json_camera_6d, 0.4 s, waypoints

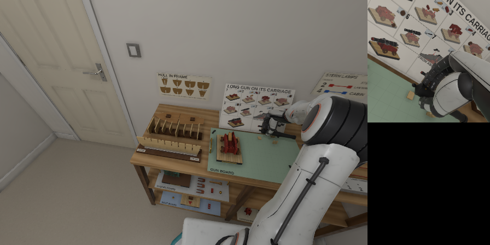R 508 47 905, 0 72 70, 23 -68 70, 26, tips 22 42 176, 34 90 178, 9 89 178, -14 60 79, -31 60 72. Base. Camera 1538, 0 -72 -70
{"arm": {"position": [0.508, 0.047, 0.905], "rotation": [-0.974, -0.155, 0.164, 0.226, -0.682, 0.696], "gripper": 0.026, "thumb": [0.022, 0.042, 0.176], "index": [0.034, 0.090, 0.178], "middle": [0.009, 0.089, 0.178], "ring": [-0.014, 0.060, 0.079], "little": [-0.031, 0.060, 0.072]}, "base": [0.000, 0.000, 0.000]}

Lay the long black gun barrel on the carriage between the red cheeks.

{"arm": {"position": [0.450, -0.027, 0.815], "rotation": [-0.761, -0.454, 0.464, 0.648, -0.513, 0.563], "gripper": 0.012, "thumb": [0.024, 0.072, 0.167], "index": [0.032, 0.076, 0.173], "middle": [0.008, 0.075, 0.172], "ring": [-0.014, 0.060, 0.079], "little": [-0.031, 0.060, 0.072]}, "base": [0.000, 0.000, 0.000]}
